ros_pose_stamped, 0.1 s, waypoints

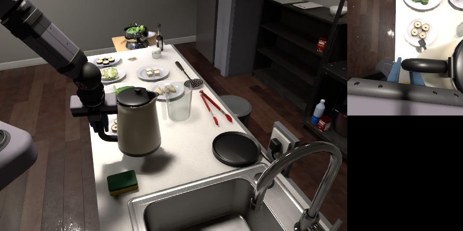R 341 -137 161, 28 29 -91, 61 -79 -7, 24. Camera -159 -691 714, 71 39 -59, 46 -89 -3
pose: {position: {x: 0.3411, y: -0.1375, z: 0.1606}, orientation: {x: -0.929, y: -0.308, z: -0.183, w: 0.097}}
gripper: {position: 0.0237}

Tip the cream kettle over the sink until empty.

pose: {position: {x: 0.3397, y: -0.1537, z: 0.1706}, orientation: {x: -0.946, y: -0.249, z: -0.193, w: 0.074}}
gripper: {position: 0.0003}
